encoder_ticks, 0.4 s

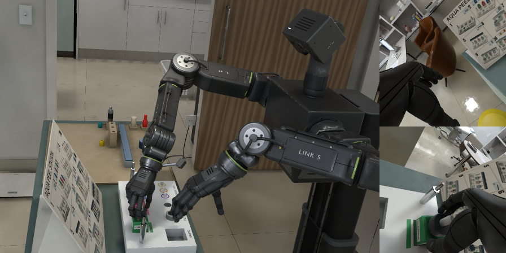R joints 101 17 -120 95 74 -31 40, 522 49 98, -1 -2 -100, 62 78 -2, 45, tips 13 11 104, 20 68 106, 6 68 105, -8 34 54, -18 32 48. L joints -3 105 15 124 85 -62 42, 453 344 289, 0 0 -100, -100 0 0, 81, tips 13 10 103, 18 -89 104, 3 -90 105, -11 -90 102, -24 -88 86. Torso joints 785. Base. Camera 709 1143 836, -24 -89 -39, -97 21 11
3198,2237,678,3130,2887,1695,2504,45,13,11,104,20,68,106,6,68,105,-8,34,54,-18,32,48,2018,3242,2217,3454,3020,1340,2523,81,13,10,103,18,-89,104,3,-90,105,-11,-90,102,-24,-88,86,785,0,0,2048

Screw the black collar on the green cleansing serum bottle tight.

3033,2244,897,2907,3385,1481,1487,45,13,11,104,20,68,106,6,68,105,-8,34,55,-17,32,50,2018,3242,2216,3454,3020,1340,2523,81,13,10,103,18,-89,104,3,-90,105,-11,-90,102,-24,-88,86,786,0,0,2048
